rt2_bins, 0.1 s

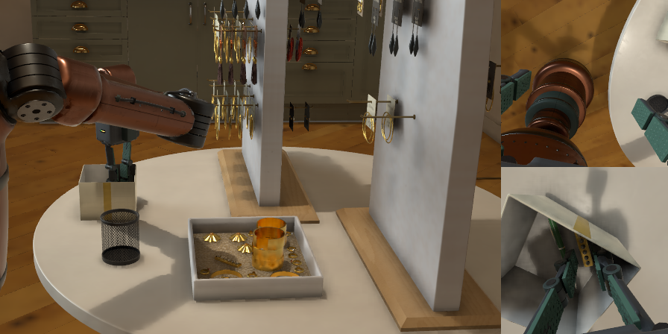R 627 -354 53, -1 0 -100, 71 -70 0, 24. L 427 -70 270, 0 0 -100, 0 -100 0, 138. Camera -1222 -460 749, 94 -11 -33, -11 -99 3

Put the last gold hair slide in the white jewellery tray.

0 128 128 124 128 128 128 210 128 128 128 128 128 128 0
